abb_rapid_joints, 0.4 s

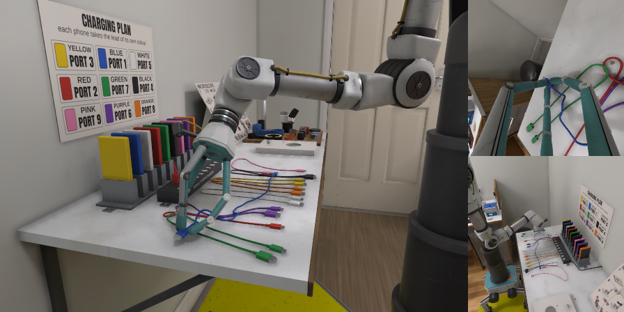R joints 3 3 -30 97 36 -70 128, 454 117 33, 13 65 -75, -15 -73 -66, 10, tips 0 -4 199, 12 9 200, -12 10 201. Torso joints 519. Base. Camera 214 562 286, 30 -92 -25, -95 -30 -2
MoveAbsJ [3.3,3.2,-29.8,97.1,36.1,-70.4,128.3], vmax, fine, tool0;
g_MoveTo 10.2;
Set_thumb [0.0,-4.0,198.6];
Set_index [12.3,8.6,200.1];
Set_middle [-11.7,10.0,200.9];
Set_torso [519.0];
Set_base [0.0,0.0,0.0];

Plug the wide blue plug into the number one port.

MoveAbsJ [3.5,3.7,-30.5,98.3,35.3,-71.6,128.3], vmax, fine, tool0;
g_MoveTo 0.0;
Set_thumb [0.0,-4.0,198.9];
Set_index [0.3,7.6,196.6];
Set_middle [0.5,8.5,197.6];
Set_base [-0.1,0.0,0.0];
